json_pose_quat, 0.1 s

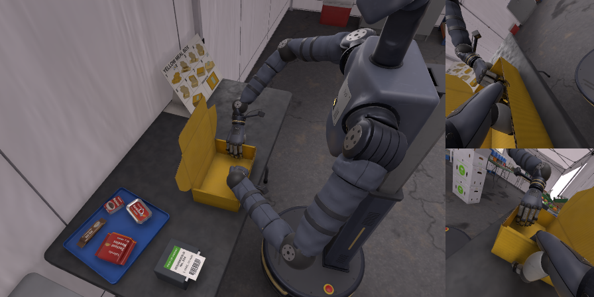R 432 -118 779, -15 20 -97, 6 98 19, 6, tips 18 36 123, 21 56 125, 4 58 124, -12 61 121, -28 65 109. L 406 51 778, 20 -6 -98, 6 100 -5, 16, tips 14 -31 124, 21 -62 125, 4 -63 126, -13 -63 121, -28 -65 109. Base. Camera 272 733 1759, 19 -65 -73, -97 -25 -3
{"right": {"position": [0.432, -0.118, 0.779], "rotation": [0.076, -0.022, -0.992, -0.097], "gripper": 0.006, "thumb": [0.018, 0.036, 0.123], "index": [0.021, 0.056, 0.125], "middle": [0.004, 0.058, 0.124], "ring": [-0.012, 0.061, 0.121], "little": [-0.028, 0.065, 0.109]}, "left": {"position": [0.406, 0.051, 0.778], "rotation": [0.100, 0.029, 0.994, -0.027], "gripper": 0.016, "thumb": [0.014, -0.031, 0.124], "index": [0.021, -0.062, 0.125], "middle": [0.004, -0.063, 0.126], "ring": [-0.013, -0.063, 0.121], "little": [-0.028, -0.065, 0.109]}, "base": [0.000, 0.000, 0.000]}

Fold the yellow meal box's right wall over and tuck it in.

{"right": {"position": [0.430, -0.122, 0.757], "rotation": [0.110, -0.039, -0.988, -0.101], "gripper": 0.000, "thumb": [0.017, 0.048, 0.119], "index": [0.021, 0.051, 0.122], "middle": [0.004, 0.057, 0.123], "ring": [-0.012, 0.060, 0.121], "little": [-0.028, 0.063, 0.109]}, "left": {"position": [0.407, 0.053, 0.769], "rotation": [0.099, 0.028, 0.994, -0.028], "gripper": 0.021, "thumb": [0.018, -0.026, 0.126]}}
